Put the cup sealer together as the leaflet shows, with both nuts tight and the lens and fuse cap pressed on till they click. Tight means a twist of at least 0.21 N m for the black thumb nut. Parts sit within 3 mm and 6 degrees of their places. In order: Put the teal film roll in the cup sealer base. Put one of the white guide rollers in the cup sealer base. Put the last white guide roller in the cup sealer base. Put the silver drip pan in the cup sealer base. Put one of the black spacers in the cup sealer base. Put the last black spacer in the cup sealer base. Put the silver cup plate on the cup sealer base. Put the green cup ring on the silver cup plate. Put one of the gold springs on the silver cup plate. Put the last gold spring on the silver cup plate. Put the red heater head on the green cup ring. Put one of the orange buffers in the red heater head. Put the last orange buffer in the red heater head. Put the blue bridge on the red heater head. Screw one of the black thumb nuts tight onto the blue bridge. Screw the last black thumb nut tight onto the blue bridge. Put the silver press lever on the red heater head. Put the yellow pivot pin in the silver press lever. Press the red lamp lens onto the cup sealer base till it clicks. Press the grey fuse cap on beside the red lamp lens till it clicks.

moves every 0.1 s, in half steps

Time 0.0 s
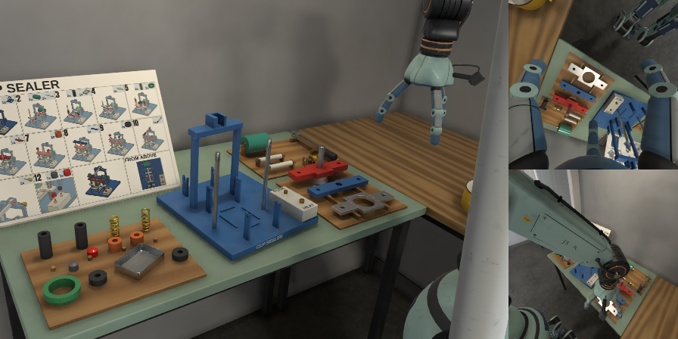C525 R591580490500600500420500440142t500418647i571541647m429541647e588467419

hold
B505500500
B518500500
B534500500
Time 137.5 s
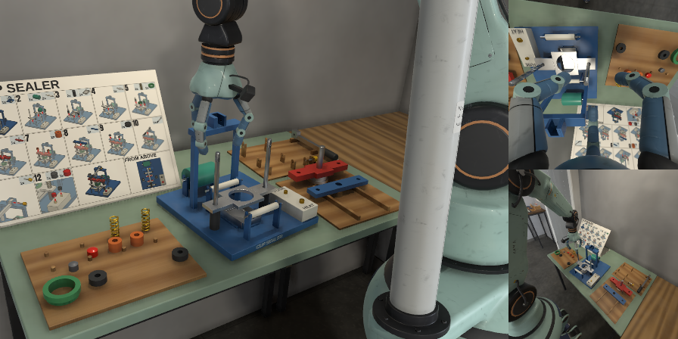C525 R483585460499600500402499482077t500453647i540523647m460523647e547472430

R424512433501506498500
R424514432500506500500
R425514430499508502500
R427514431499508502500
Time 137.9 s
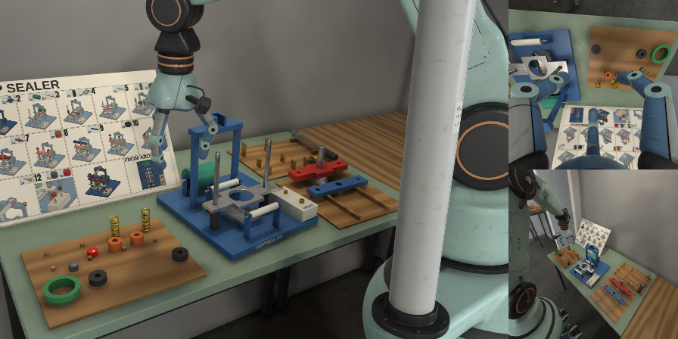C525 R466588446500600501401500487079t500452646i541524647m459524647e536477427

R425514430499508502500
R425514430499506502500
R430514430499506502500
R430516430499506502500
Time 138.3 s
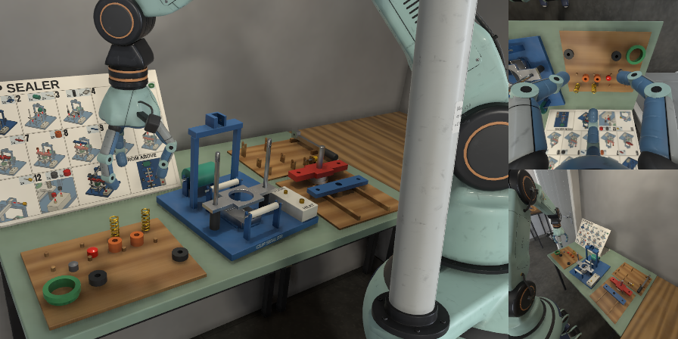C525 R450590430500600501400500493079t500452646i541524647m459524647e525484422

R426522433499506502500
R426534437499506502500
R433550445
R440566450499502502500
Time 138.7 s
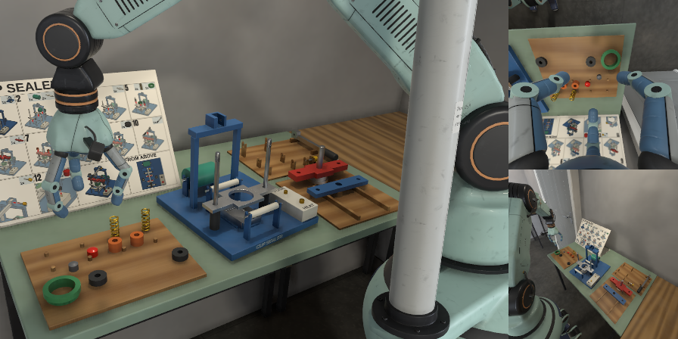C525 R435598416500600501400500497079t500452646i541524647m459524647e512495416

R451580460499502502500
R464588473
R478588485
R490580493
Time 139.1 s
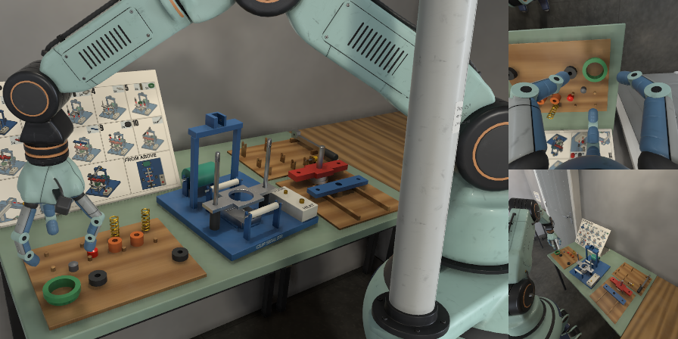C525 R426616409500600500400500498079t500452646i541524647m459524647e501509412

R499564497
R501546498
R502524501
R502508501
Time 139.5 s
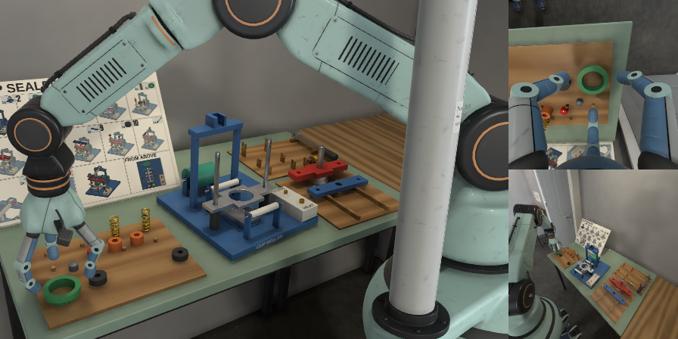C525 R426626409500600500400500498079t500452646i541524647m459524647e498515412

hold
hold
R500504500
R500510500
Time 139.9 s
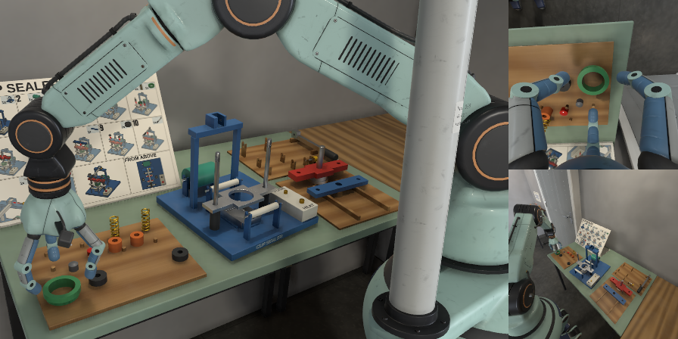C525 R426627409500600500400500497079t500452646i541524647m459524647e498515412

R500520500
R500526500
R500526500
R500524500
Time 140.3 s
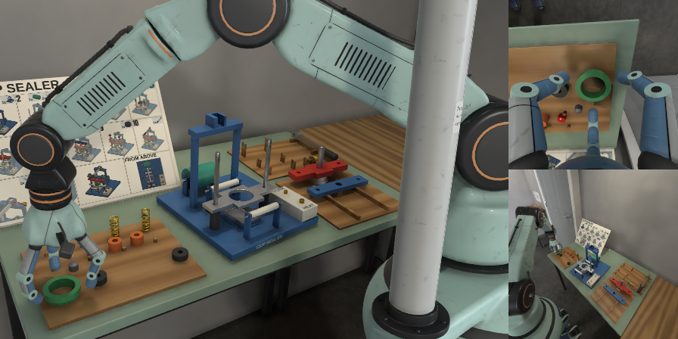C525 R426632409500600500400500497079t500452646i541524647m459524647e497518412

R499518502
R499512502
R500508500
hold
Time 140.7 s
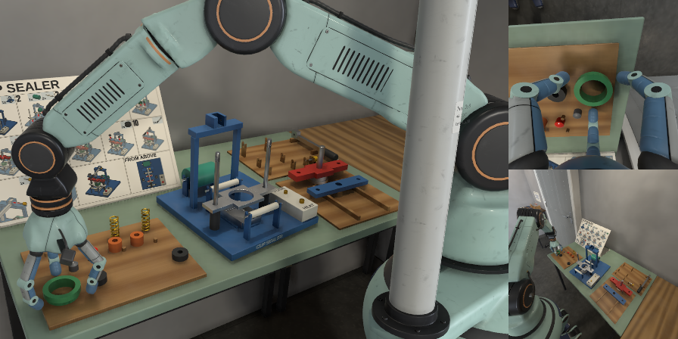C525 R426635409499600500400500497079t500452646i541524647m459524647e496520412

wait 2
Rt500505500i495498500m504498500
hold
Rt500505500i496498500m504498500
Rt500505500i496497500m504498500
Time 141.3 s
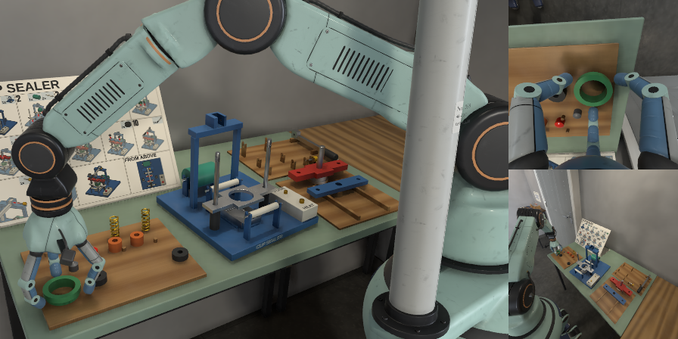C525 R426635409499600500400499497070t500457646i537522647m462522647e496520412

Rt500505500i495497500m504497500
Rt500505500m504497500
Rt500505500i495497500m505497500
Rt500505500i495497500m505498500
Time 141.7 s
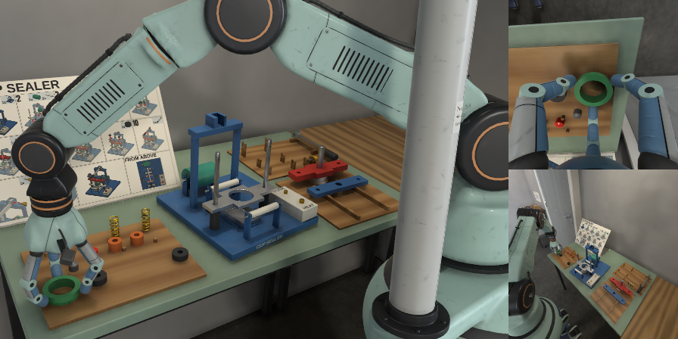C525 R426635409499600500400499497059t500463646i532519647m467519647e496520412

Rt500505500i495497500m505498500
Rt500501500i498498499m502499500
Rt500505499i492495497m507496498
Rt500509497i487492495m512493496
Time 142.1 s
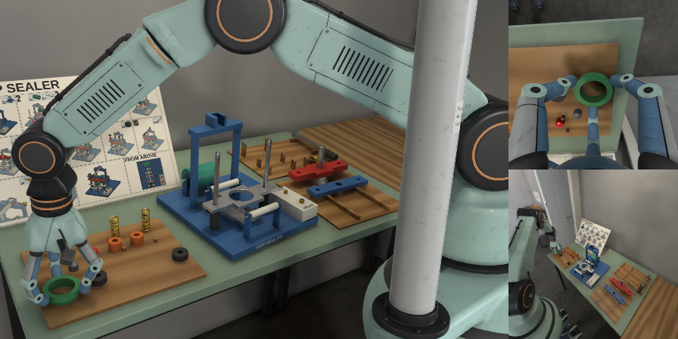C525 R426635409499600500400499497056t500464647i531518647m468518647e496520412

Rt500512497i484491495m515491495
Ri485492495
Rt500511497
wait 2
R500482500
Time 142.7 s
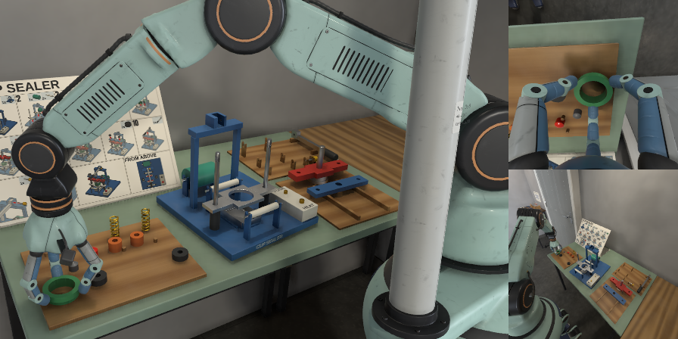C525 R426635409499600500400499497055t500465646i531517646m469518646e496520412

R500462500
R501440503
R506426505
R525422517499498497500
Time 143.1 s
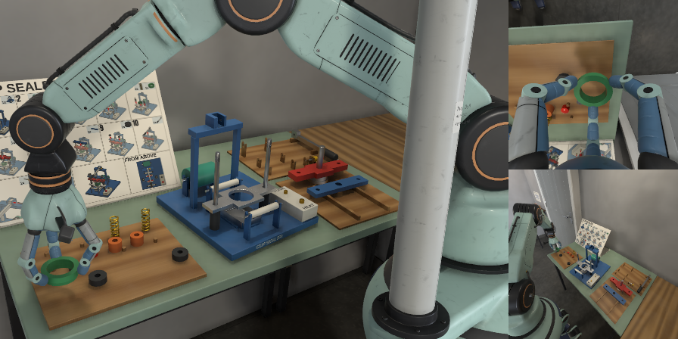C525 R427623410499600500400499497054t500465646i530517646m469518646e500512412

R541422529499494497500
R558432542500494500500
R569442550500494500500
R573448551501492498500
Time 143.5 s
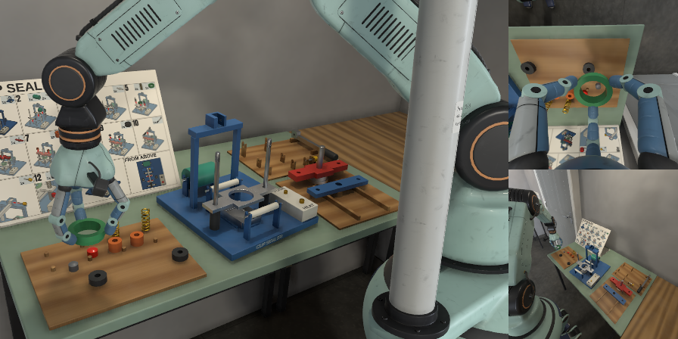C525 R438608418499600500400499493054t500465646i530517646m469518646e511496417

R575448552501492498500
R573448551499494497500
R572446553499494497500
R567448555501494498500
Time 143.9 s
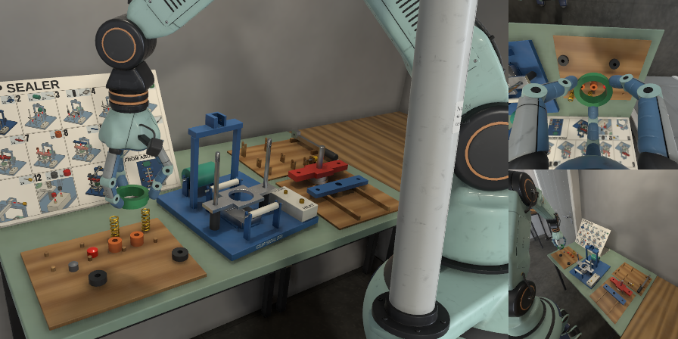C525 R454597429499600500401499488054t500465646i530517646m469518646e525483422

R566452557501492498500
R567454558501492498500
R569458559
R570464561501496498500
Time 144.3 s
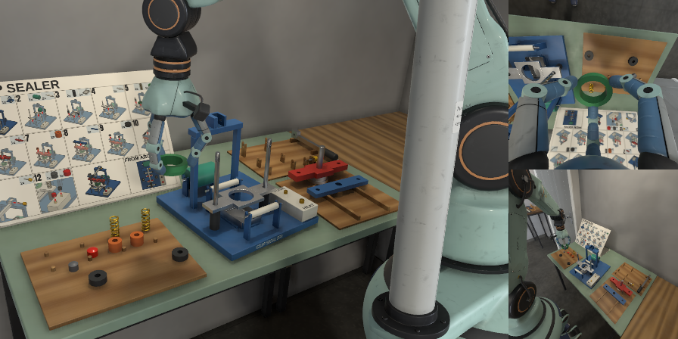C525 R469586442499600500401499483054t500465646i530517646m469518646e539475425

R571470564501496498500
R574478567
R575486570
R572494571
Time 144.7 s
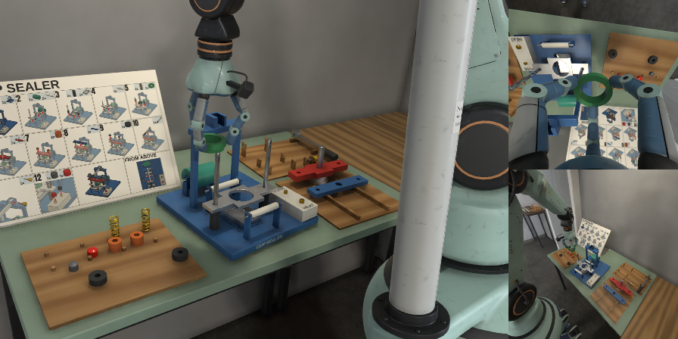C525 R485581456499600500402499481054t500465646i530517646m469518646e551470427

R566504570501498498500
R558524568
R547544563
R527562549
